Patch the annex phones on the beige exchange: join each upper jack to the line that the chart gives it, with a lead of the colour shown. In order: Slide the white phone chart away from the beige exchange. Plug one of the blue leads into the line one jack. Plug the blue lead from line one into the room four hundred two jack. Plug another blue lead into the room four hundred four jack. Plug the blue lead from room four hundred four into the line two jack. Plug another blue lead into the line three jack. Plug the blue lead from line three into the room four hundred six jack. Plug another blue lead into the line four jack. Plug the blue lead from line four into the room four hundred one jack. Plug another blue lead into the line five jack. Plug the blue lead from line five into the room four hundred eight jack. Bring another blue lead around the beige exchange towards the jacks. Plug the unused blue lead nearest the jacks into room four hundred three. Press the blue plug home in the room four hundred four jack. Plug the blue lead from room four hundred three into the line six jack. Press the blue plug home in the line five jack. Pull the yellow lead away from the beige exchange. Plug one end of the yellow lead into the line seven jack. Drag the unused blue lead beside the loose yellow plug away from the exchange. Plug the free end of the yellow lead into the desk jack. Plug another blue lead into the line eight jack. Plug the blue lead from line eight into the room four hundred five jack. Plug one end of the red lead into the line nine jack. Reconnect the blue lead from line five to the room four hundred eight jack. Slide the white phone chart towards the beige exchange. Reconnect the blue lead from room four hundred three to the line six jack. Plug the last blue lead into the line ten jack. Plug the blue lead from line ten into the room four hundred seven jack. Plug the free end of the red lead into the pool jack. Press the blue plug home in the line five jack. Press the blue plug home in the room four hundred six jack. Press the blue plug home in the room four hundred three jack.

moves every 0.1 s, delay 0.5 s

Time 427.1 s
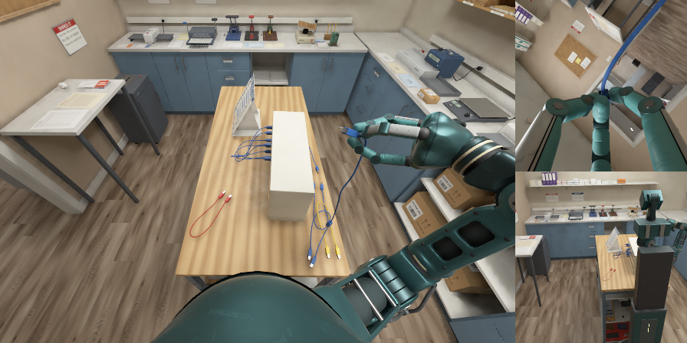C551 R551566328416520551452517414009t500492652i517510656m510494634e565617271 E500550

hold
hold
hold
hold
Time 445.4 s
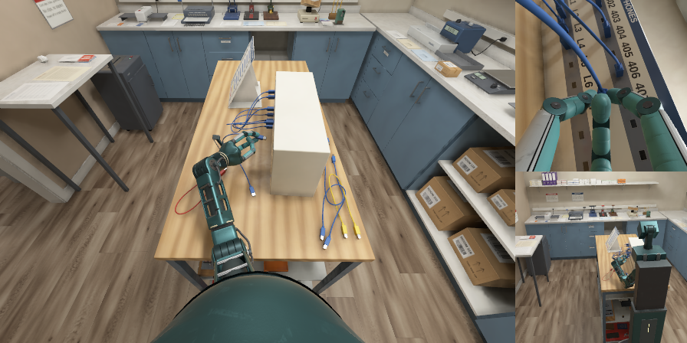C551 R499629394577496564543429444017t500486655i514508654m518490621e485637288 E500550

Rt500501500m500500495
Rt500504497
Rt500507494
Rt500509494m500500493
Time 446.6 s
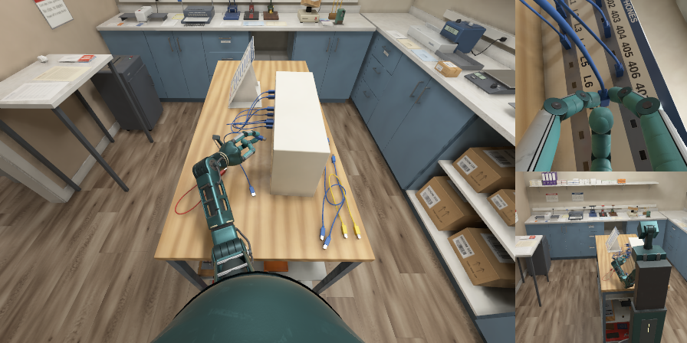C551 R499629394577496564543429444016t500491651i516509656m518489599e485637288 E500550

hold
Rt500499498m499501510
Rt500494500
Rt500492500m499501509
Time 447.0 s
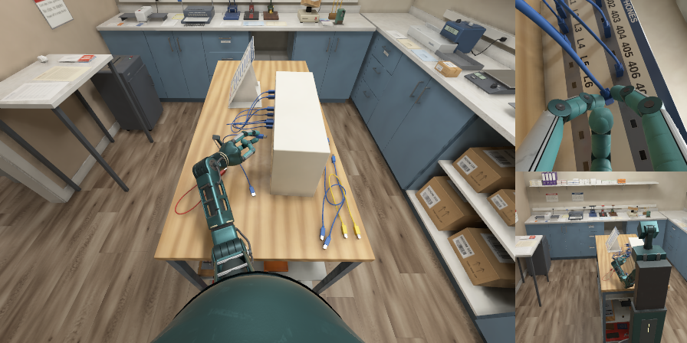C551 R499629394577496564543429444015t500496649i519511657m518489599e485637288 E500550

Rt500497499m500500507
Rt500506495
Rt500516491
hold
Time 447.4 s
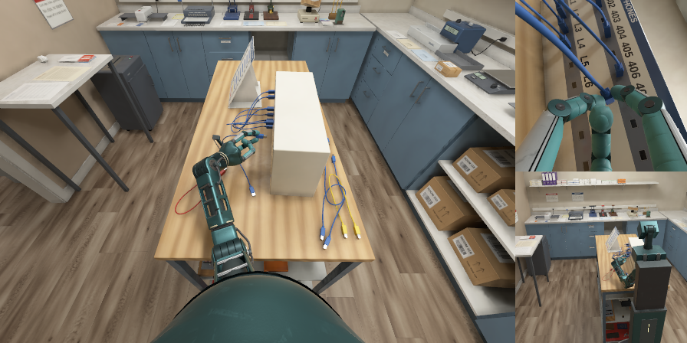C551 R499629394577496564543429444015t500494649i518511657m518489604e485637288 E500550

Rt500510498
Rt500517493
Rt500522488
Rt500524485
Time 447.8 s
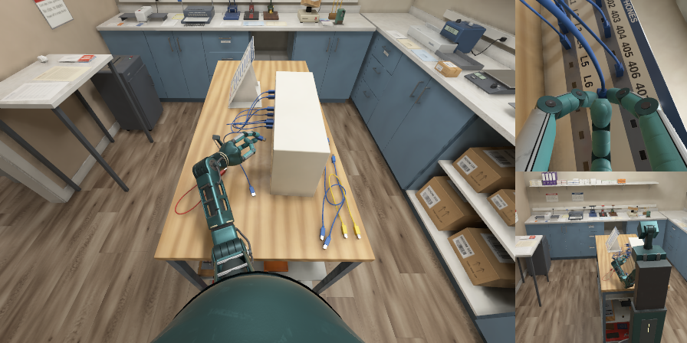C551 R499629394577496564543429444016t500488649i514508656m518490613e485637288 E500550

hold
Rt500509492
Rt500496500
Rt500490505
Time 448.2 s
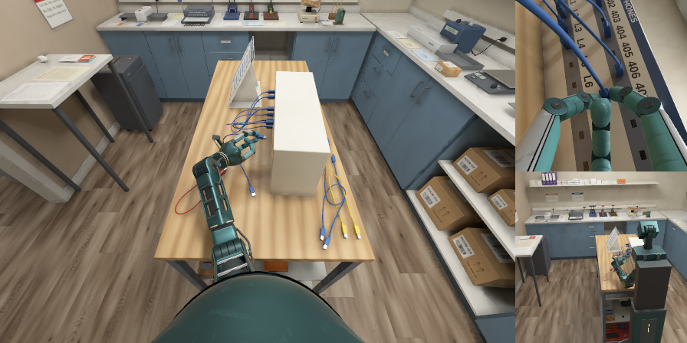C551 R499629394577496564543429444015t500495649i518510657m518490613e485637288 E500550

Rt500487508
Rt500480511
Rt500478511
Rt500494504
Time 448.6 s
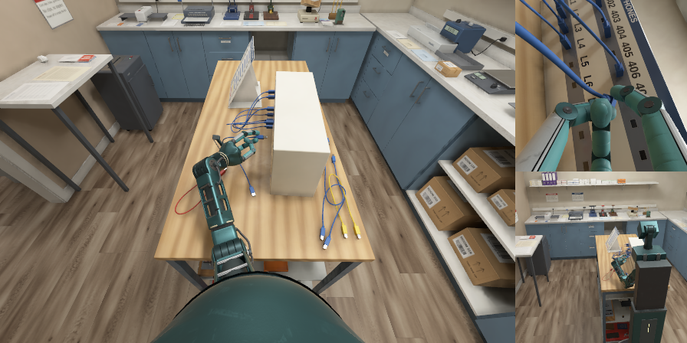C551 R499629394577496564543429444019t500511638i519511658m518490612e485637288 E500550

Rt500505500
Rt500509498
hold
Rt500506498
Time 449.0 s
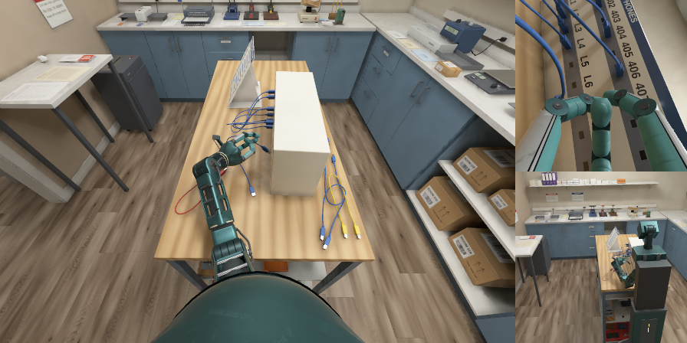C551 R499629394577496564543429444007t500494646i508505653m518490613e485637288 E500550

Rt500501498i503502501m500500496
Rt500497498i509505500m501499491
Rm501499491
Rt500499498i509505499m500500491
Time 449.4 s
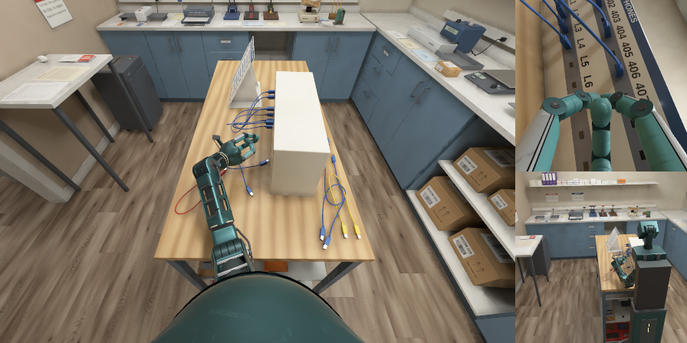C551 R499629394577496564543429444007t500491650i505503651m518490613e485637288 E500550

Ri511506501m500500494
Ri512507501
hold
Rm500500499
hold
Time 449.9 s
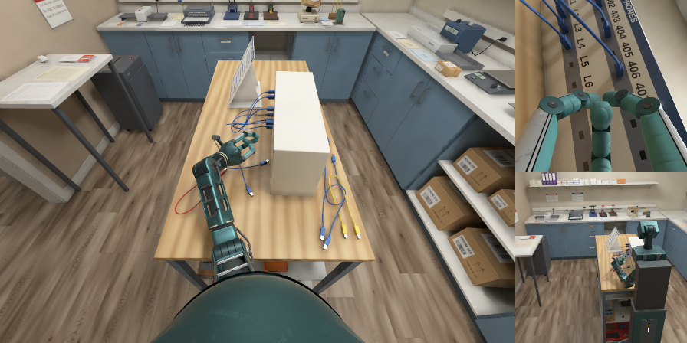C551 R499629394577496564543429444014t500490648i511507651m519489605e485637288 E500550

hold
R500499500
R500494500e500494500
R500485500e500485500
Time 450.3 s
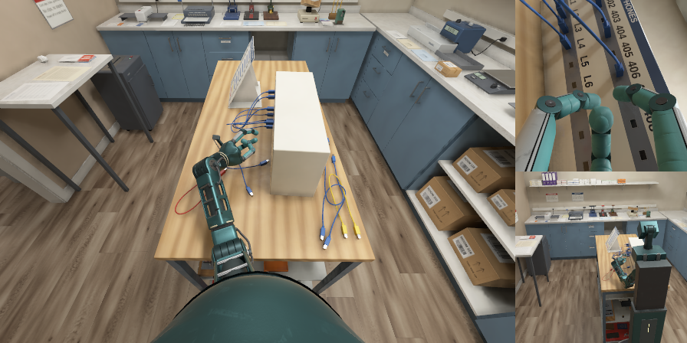C551 R499629394577496564543429444023t500490647i524514652m519489600e485637288 E500550

R500477499e500478500
R501473499e500476501
R500473500e500476501
R500475500e500477501
R500482500e500478500
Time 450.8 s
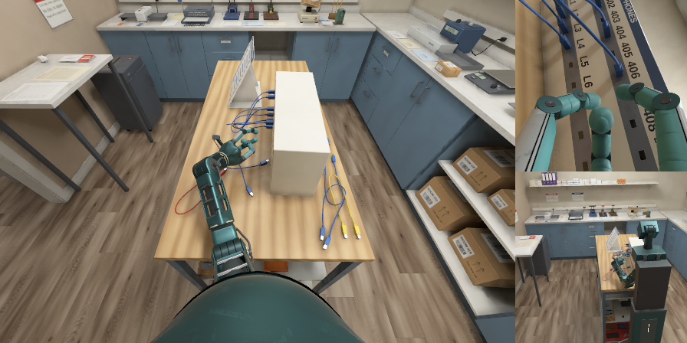C551 R499629394577496564543429444024t500490647i525515652m519489599e485637288 E500550

R500491500
hold
hold
hold
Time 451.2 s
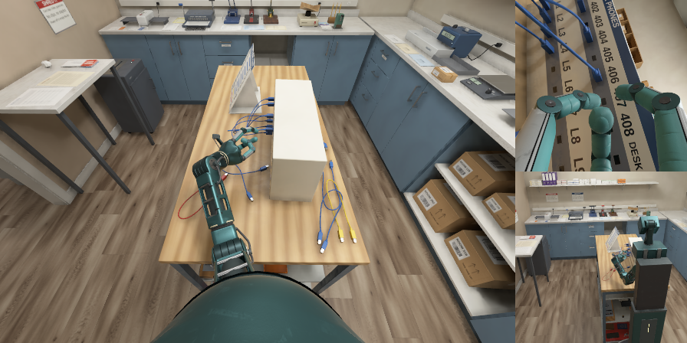C551 R499628394577496564543429444024t500490647i525515652m519489599e485637288 E500550

hold
R501502500497501498500
R501505500493501496500
R501508500489501494500
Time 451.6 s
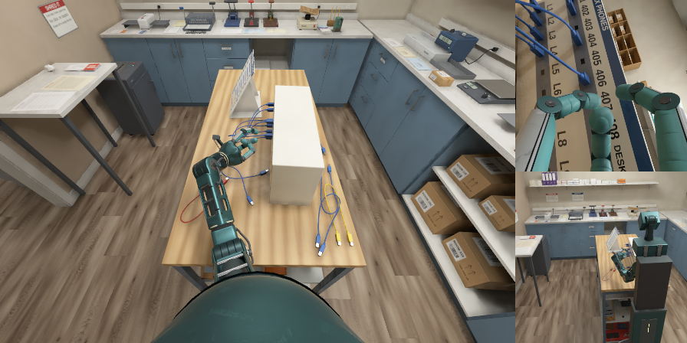C551 R499629394577496564543429444024t500490647i525515652m519489599e485637288 E500550

R502511500487501493500
R502513499485501492500
R502513499484500492500
R501511499484500493500
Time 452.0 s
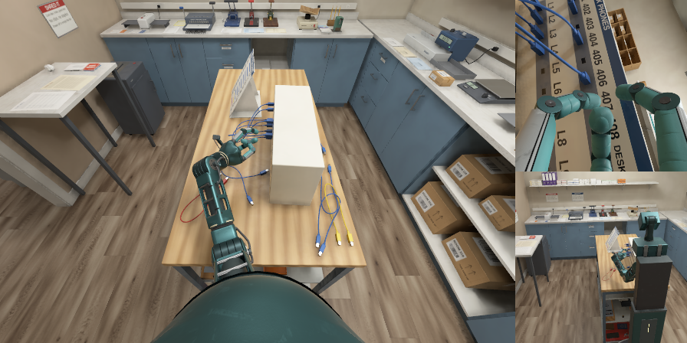C551 R499630394577496563541427446024t500490647i525515652m519489599e485637288 E500550

R502511499484501494500
R502511498483501494500
R502510499483500495500
R501510499483500496500
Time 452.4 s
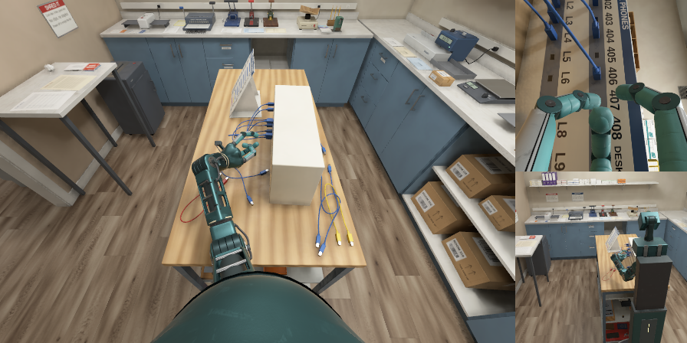C551 R500634393578500563532414461024t500490647i525515652m519489599e484635290 E500550

R501509499484500496500
R502509498483500496500
R503508498483499497500
R503508498483499498500
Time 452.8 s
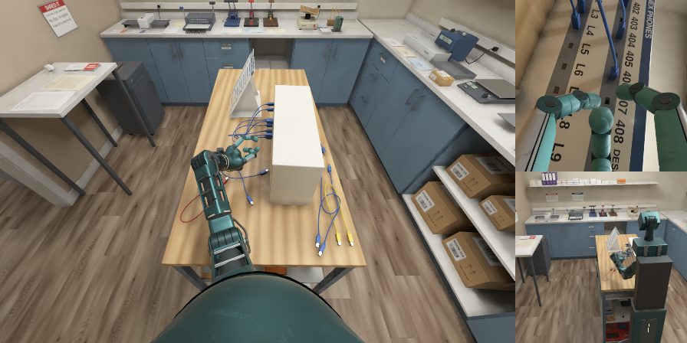C551 R501639393578507562523404482024t500490647i525515652m519489599e483632293 E500550

R502508498483499498500
R502508498483498498500
R502508498483497499500
R503508497483497500500
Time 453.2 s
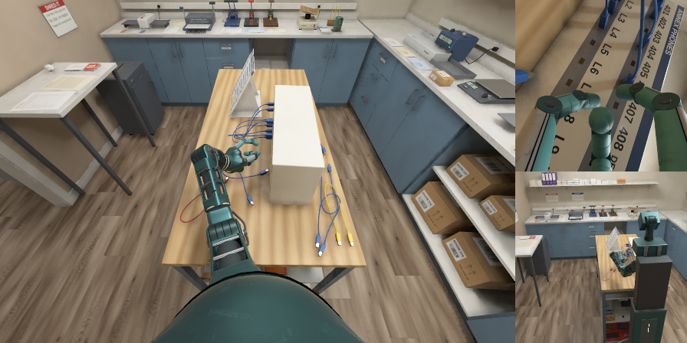C551 R501643392579517559517402506024t500490647i525515652m519489599e482629298 E500550

R503509497483497500500
R502510497483496500500
R502511496483495501500
R503512496483494502500
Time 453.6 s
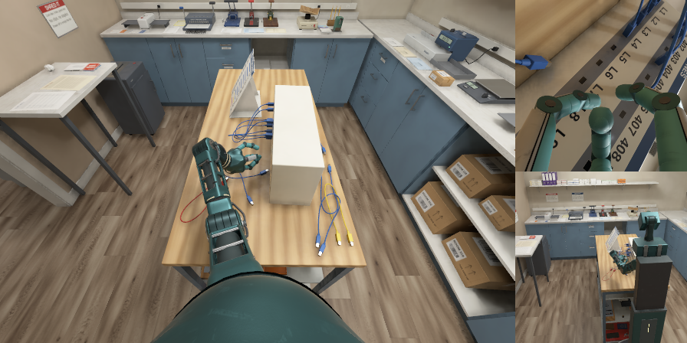C551 R502647391578528556513405530024t500490647i525515652m519489599e481624302 E500550

R504513496484494502500
R503514496484493502500
R503516495484493503500
R503517494485493504500
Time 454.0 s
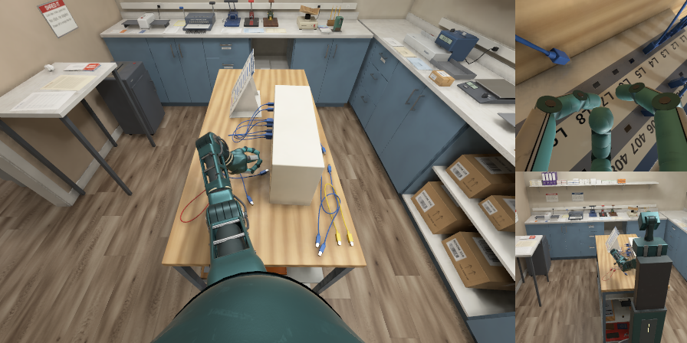C551 R503652390575541552510415552024t500490647i525515652m519489599e481619306 E500550

R503516493486493504500
R501513494489494503500
R501509496493496502500
hold
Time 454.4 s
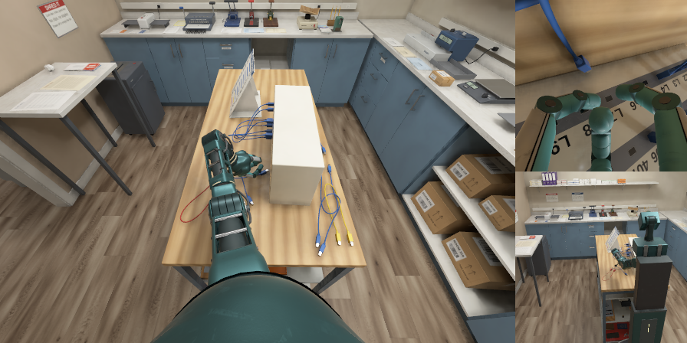C551 R504658388569554548506430571024t500490647i525515652m519489599e483616309 E500550

R500501500499500500500
R500500500
hold
hold
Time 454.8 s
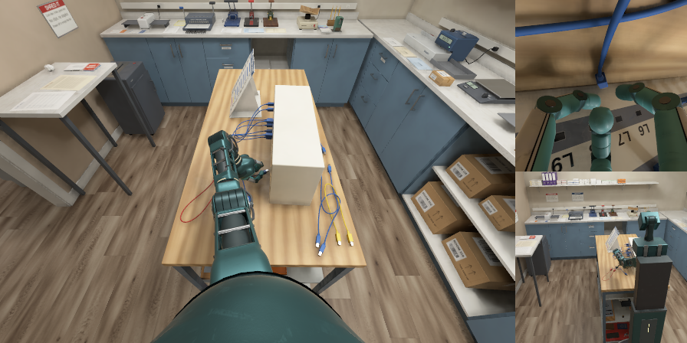C551 R505664385562566543501444583024t500490647i525515652m519489599e485614311 E500550

Rt500508500
hold
Rt500505500
Rt500501501
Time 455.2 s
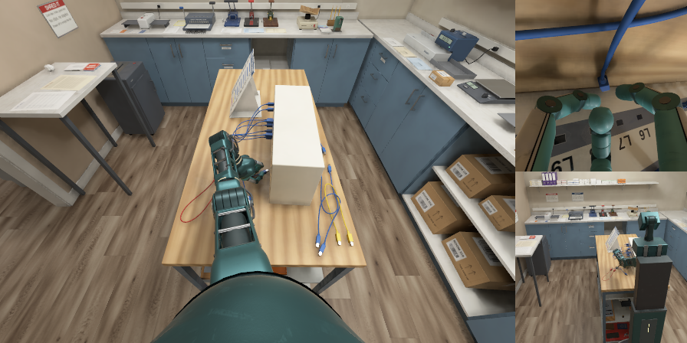C551 R505665385562566542501446584024t500490647i525515652m519489599e485613312 E500550

hold
hold
hold
hold
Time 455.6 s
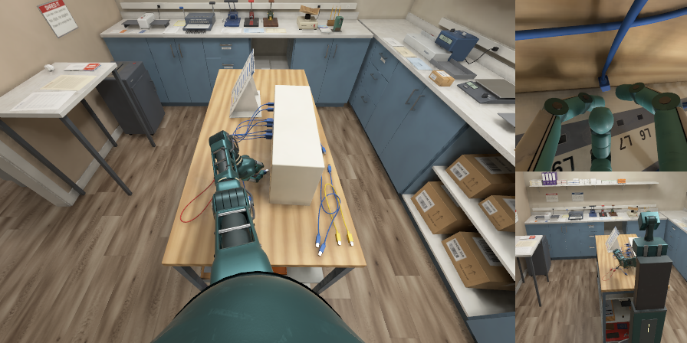C551 R505665385562566542501446584019t500497647i525515652m519489599e485613312 E500550

Rt500500499
hold
hold
Rt500501500m499501509
hold
Rm499500509
Rm500500505
Rt500499500m500500503
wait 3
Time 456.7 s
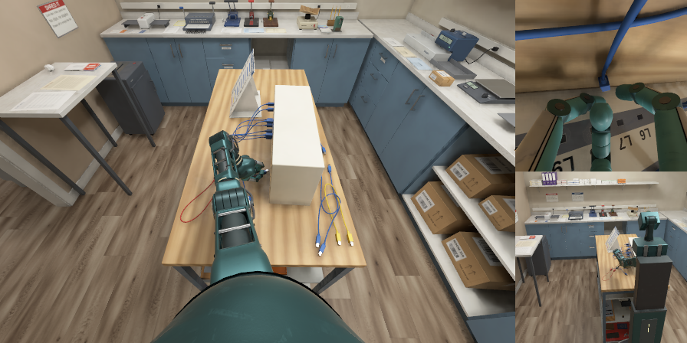C551 R505665385562566542501446584018t500498647i525515652m518490607e485613312 E500550

hold
Rt500486502m501499491
hold
Rt500486501m500500491
Rt500486500m500500495
Rt500487499
Rt500487499
hold
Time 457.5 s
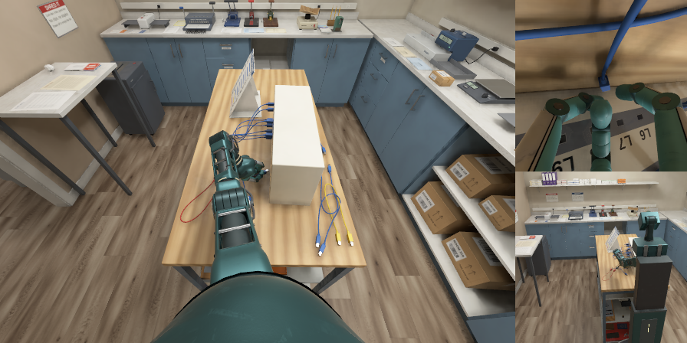C551 R505665385562566542501446584021t500493648i525515652m518489609e485613312 E500550

hold
hold
Rt500501499
Rt500519499
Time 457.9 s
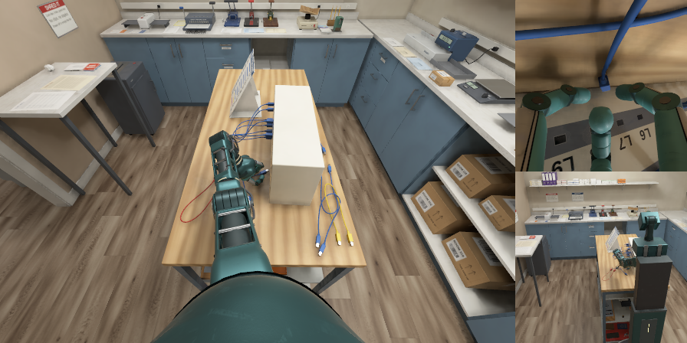C551 R505665385562566542501446584035t500474649i525515652m519489600e485613312 E500550

Rt500514503
Rt500514502
Rt500517499
Rt500516497
hold
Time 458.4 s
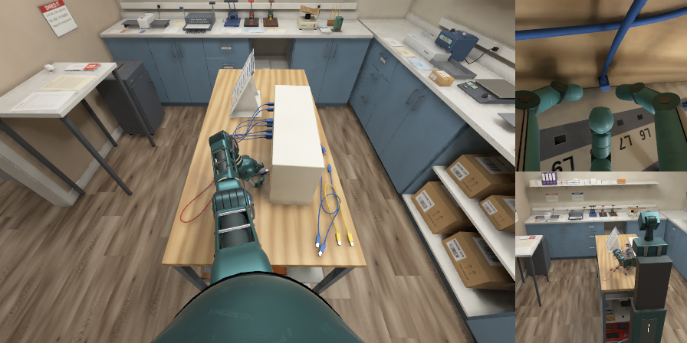C551 R505665385562566542501446584040t500466648i525515652m519489599e485613312 E500550

Rt500504499
hold
hold
Rt500492500m499501510
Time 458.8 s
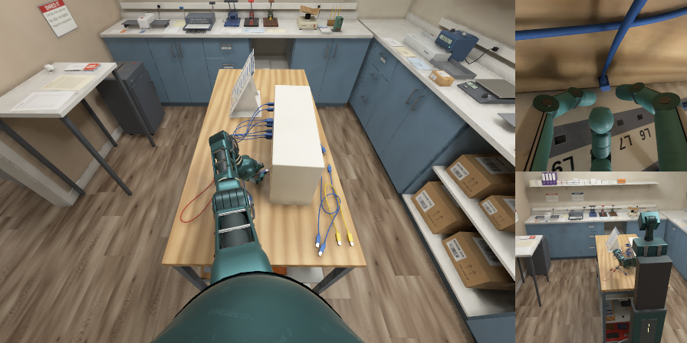C551 R505665385562566542501446584026t500487649i525515652m519489599e485613312 E500550

Rt500486502m495503514
Rt500486502m495503514
Rt500493499m496502511
Rm498501509
Rm499501508
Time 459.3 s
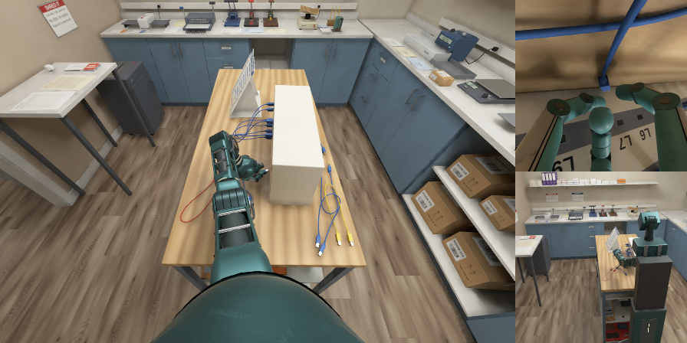C551 R505665385562566542501446584019t500498647i525515652m519489599e485613312 E500550

Rm498501507
Rm498501507
Rm498501507
Rm498501507
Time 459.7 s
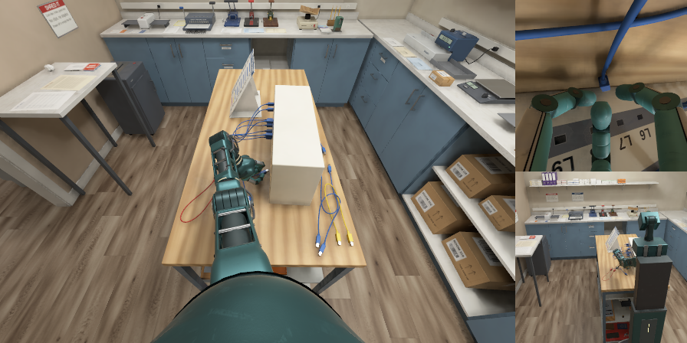C551 R505665385562566542501446584025t500483648i525515652m514492615e485613312 E500550

Rm498501506
Rm498501504
Rt500511500
Rt500515500
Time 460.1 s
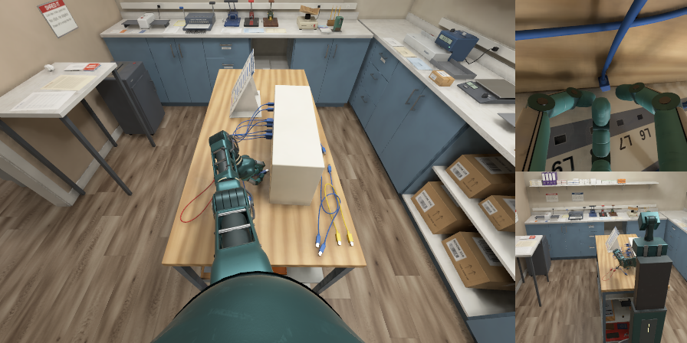C551 R505665385562566542501446584024t500483647i525515652m512493625e485613312 E500550

Rt500512500
Rt500504501
Rt500501502
Rt500499502
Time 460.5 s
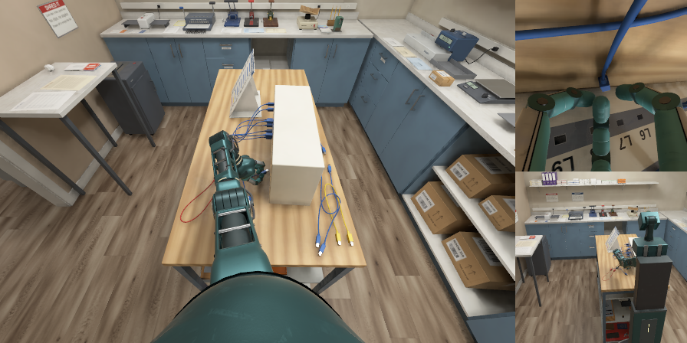C551 R505665385562566542501446584022t500483647i525515652m510494633e485613312 E500550

Rt500499502
hold
Rt500500501
hold
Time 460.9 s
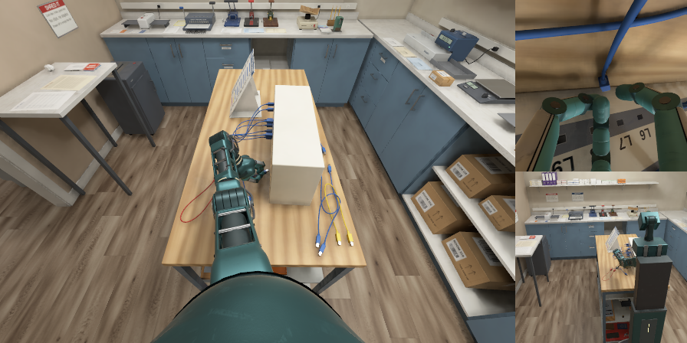C551 R505665385562566542501446584015t500493650i525515652m509495633e485613312 E500550

hold
R502501500499499501500
R503502501
R503504501
R502506501
R501508500
R500508499
R499506499
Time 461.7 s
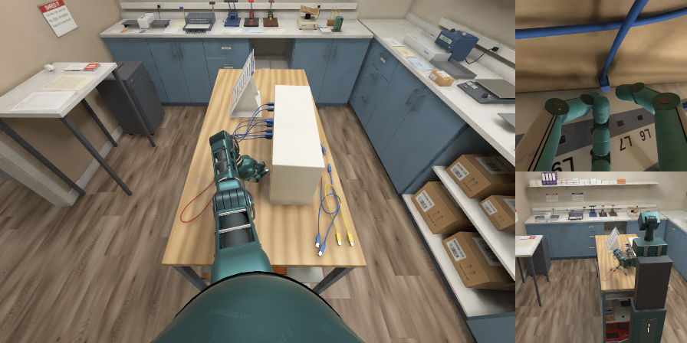C551 R506665385561567542501446584016t500491653i525515652m509495633e486613312 E500550

R499504500
R499502502
R499502502
hold
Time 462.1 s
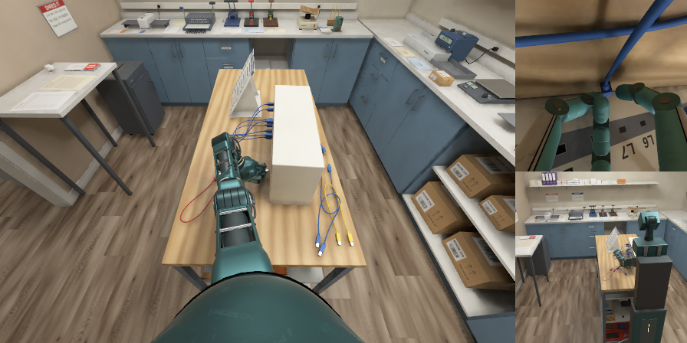C551 R506668386561567542501446584016t500491653i525515652m509495633e486613312 E500550

hold
Ri501500501
Ri501500502
Ri501500501m505497490
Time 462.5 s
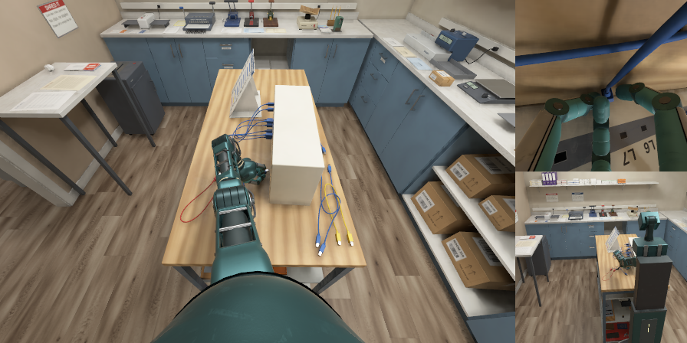C551 R506669386561567542501446584016t500491653i525515652m509495633e486612313 E500550

Rm510494486
Ri491495502m509495486
Ri489494500m506497488
Ri490494499m502499491
Rm501499492
Rt500502499m500500492
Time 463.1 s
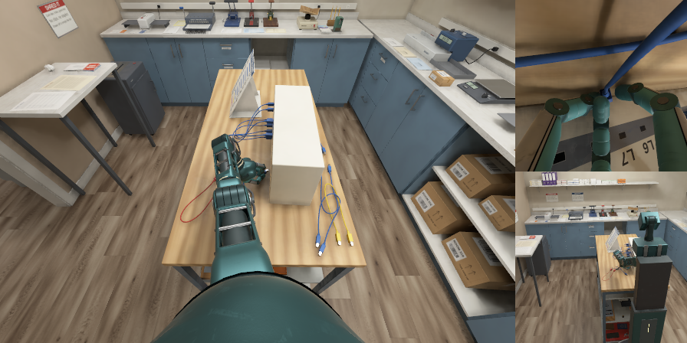C551 R506669386561567542501446584016t500491653i525514653m510494631e486612313 E500550

Rt500504496m500500492
Rt500507494m500500493
Rt500508494m499500493
Rt500511493m499501494
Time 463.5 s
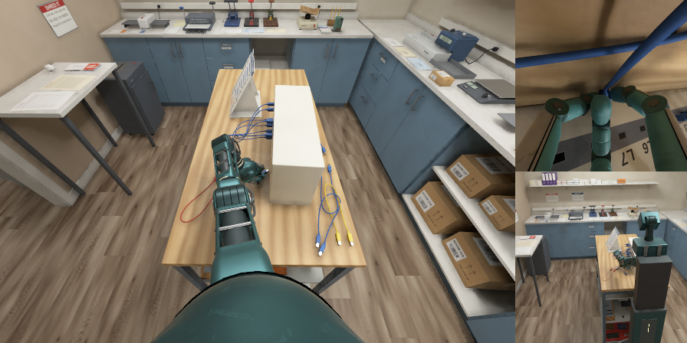C551 R506669386561567542501446584018t500491653i518510654m519489614e486612313 E500550

Rt500512492
hold
hold
Rt500501499
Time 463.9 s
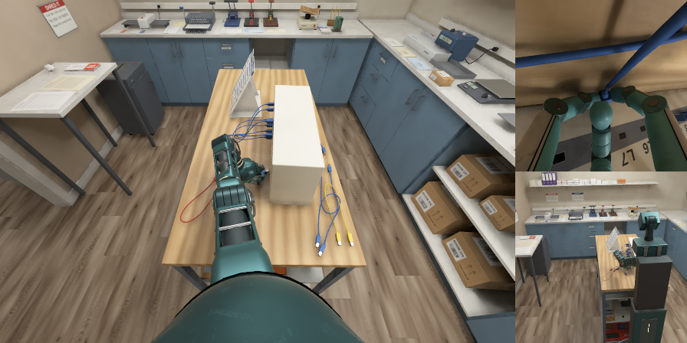C551 R506669386561567542501446584017t500492651i518510654m519489605e486612313 E500550

Rt500488503i504503500
Rt500486502i508505499
Rt500486501i508505498
Rt500486500i508505497
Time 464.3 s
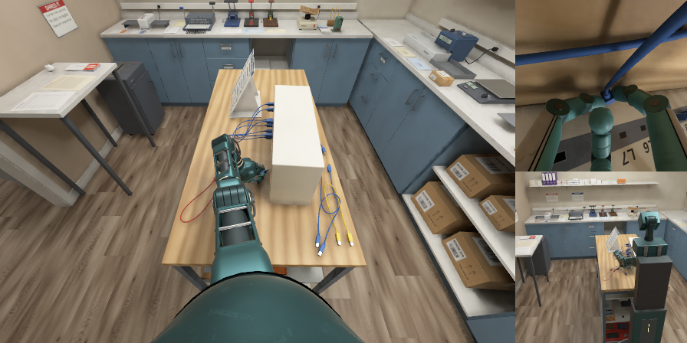C551 R506669386561567542501446584015t500498647i520512655m518489599e486612313 E500550

Rt500487500i507504499
Rt500487499i500500501
Rt500488499i497498502
Rt500495498i495497502
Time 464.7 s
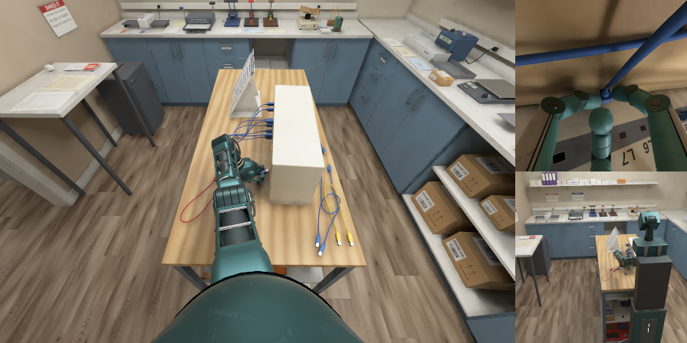C551 R506669386561567542501446584022t500488649i521512654m518489599e486612313 E500550

Rt500502498
Rt500508499i498499500
Rt500513500
Rt500514502
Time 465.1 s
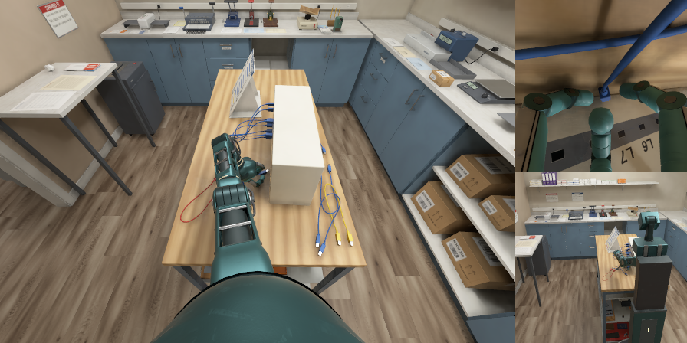C551 R506669386561567542501446584034t500479646i530517652m518489599e486611313 E500550

Rt500502504i499500500
R500500500t500492505
R500496500t500489505i501500501
R500491500
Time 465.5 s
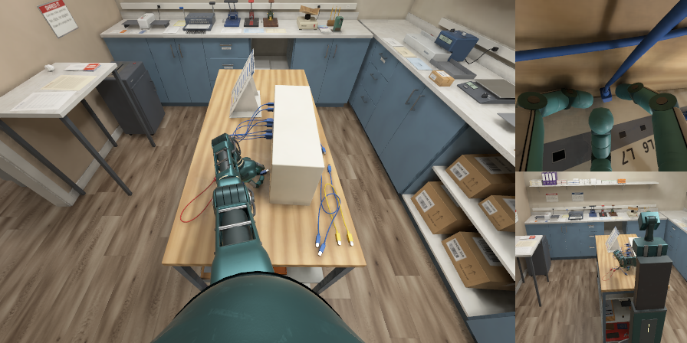C551 R506669386561568542501447585030t500481642i525515654m518489599e486611314 E500550

R499488500t500497500
R499488500t500500499i500500499
R499492500t500501498
Rt500502499
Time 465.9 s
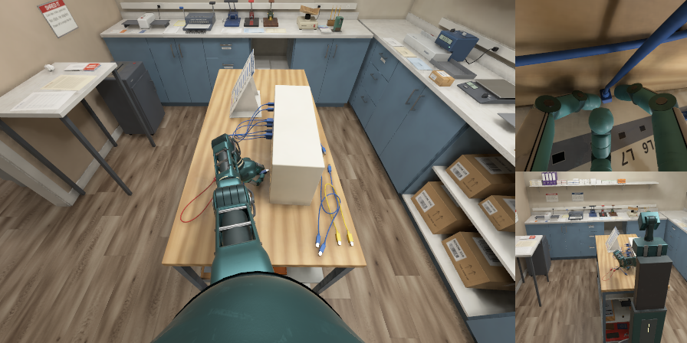C551 R506669386561567542501446584024t500488646i524514653m518489599e486611313 E500550

hold
Rt500501499i501500499
Rm499500509
Rm495503515
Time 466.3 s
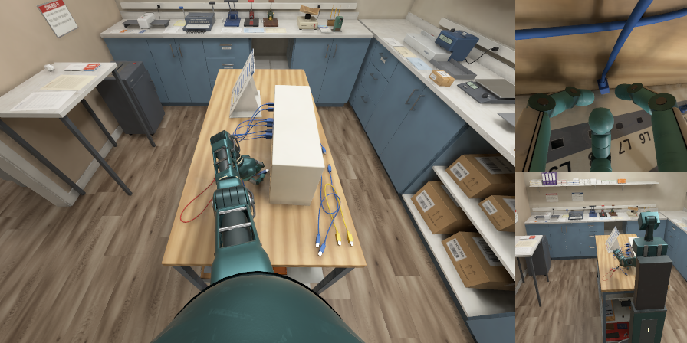C551 R505665386561567542501446584029t500481648i525514654m518489599e486612312 E500550

Rm493504516
Rm491505516
Rm490506515
Rm489507514
Rm487507514
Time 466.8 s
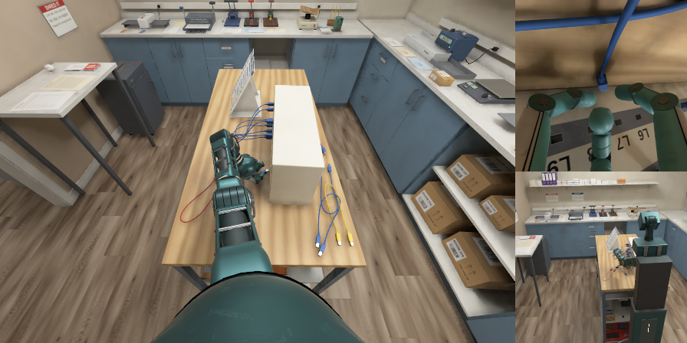C551 R505664386561567542501446584028t500483647i525514652m518489601e486612312 E500550

Rm489506511
Rm492505509
Rm494503507
Rm496502506
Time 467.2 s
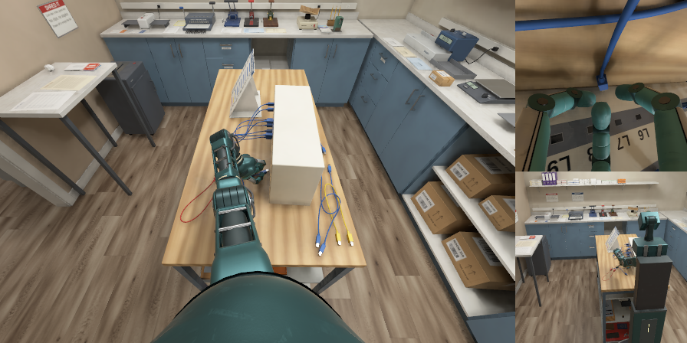C551 R505664386561567542501446584021t500483646i525515652m509495621e486612313 E500550

Rt500500501m496502506
Rt500498503m496502506
Rt500506503m501499503
Rt500509504m495503505
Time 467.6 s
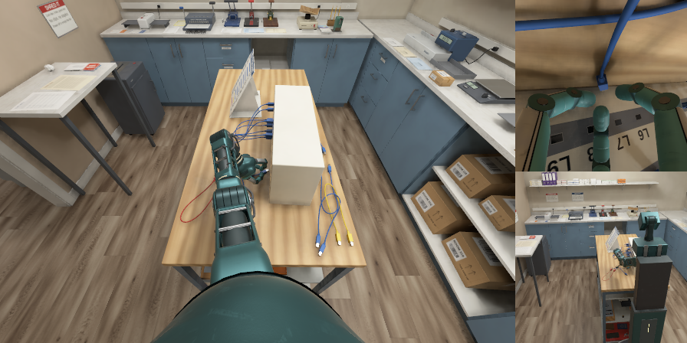C551 R505664386561567542501446584017t500483646i525515652m496502636e486612313 E500550

Rt500508503m494503505
Rm493504506
hold
hold
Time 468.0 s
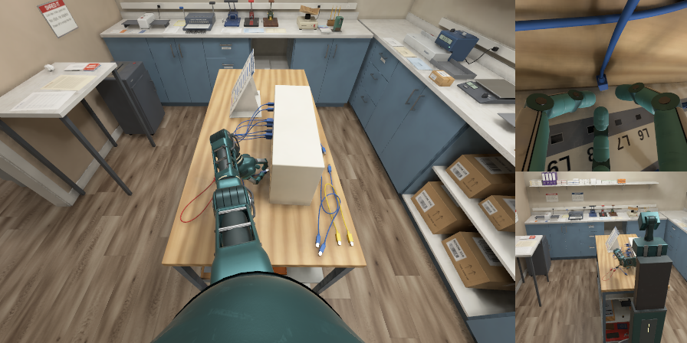C551 R505664386561567542501446584022t500483648i525515652m490506645e486612313 E500550

hold
hold
hold
hold
